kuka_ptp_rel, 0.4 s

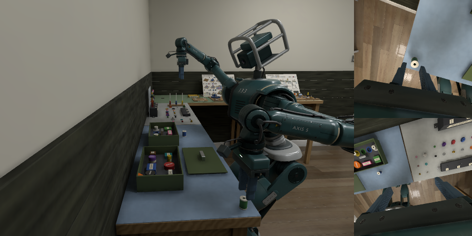R joints 151 55 -117 90 -56 115 -146, 382 -335 319, 0 0 -100, 0 -100 0, 110. L joints 103 106 -92 111 90 -101 9, 279 530 60, 0 0 -100, 8 -100 0, 35. Torso joints 252. Base. Camera 506 1009 400, -7 -96 -26, -100 7 0

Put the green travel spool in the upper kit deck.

L: PTP_REL {A1 -2.19, A2 0.39, A3 -2.87, A4 0.87, A5 -1.15, A6 4.86, A7 0.48}
